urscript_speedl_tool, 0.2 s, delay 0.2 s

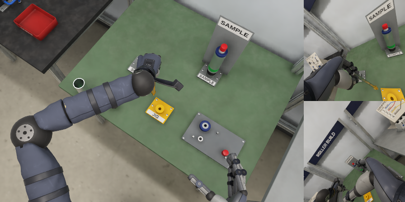R 148 596 46, -43 10 90, 90 13 42, 96, tips 15 -12 123, 21 106 124, 4 106 125, -13 107 122, -28 104 102. L 8 784 399, 2 99 13, -18 13 -98, 0, tips 15 -39 124, 24 -57 126, 6 -49 124, -10 -43 56, -22 -41 51. Camera 1052, 0 94 34, 100 0 0

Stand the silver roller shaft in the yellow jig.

speedl(in_tool([0.000, 0.000, 0.000, 0.00, 0.00, 0.00]), a=5) # right
rq_move(0) # right
set_thumb([0.000, 0.000, 0.000]) # right
set_index([0.000, 0.000, 0.000]) # right
set_middle([0.000, 0.000, 0.000]) # right
set_ring([0.000, 0.000, 0.000]) # right
set_little([0.000, 0.000, 0.000]) # right
speedl(in_tool([0.051, 0.075, 0.002, 0.04, 0.00, 0.04]), a=5) # left
rq_move(255) # left
set_thumb([0.000, 0.000, 0.000]) # left
set_index([0.000, -0.010, 0.005]) # left
set_middle([0.000, 0.000, 0.000]) # left
set_ring([0.000, 0.000, 0.000]) # left
set_little([0.000, 0.000, 0.000]) # left
